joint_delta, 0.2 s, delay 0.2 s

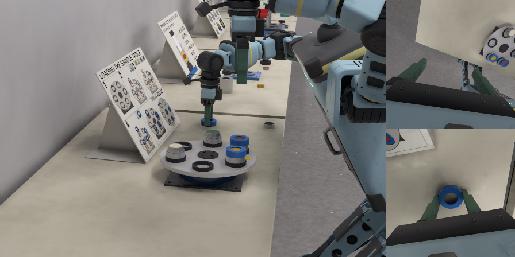R joints 110 77 -89 111 85 -83 43, 441 -417 16, 1 1 -100, -13 -99 -1, 54. L joints 26 130 25 95 133 -104 20, 387 418 384, 0 0 -100, 0 -100 0, 110. Torso joints 386. Base. Camera 469 1754 688, 1 -95 -31, -100 -2 2

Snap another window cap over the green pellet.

R510502510504509482500490 L500500500500500500500500 B500500500
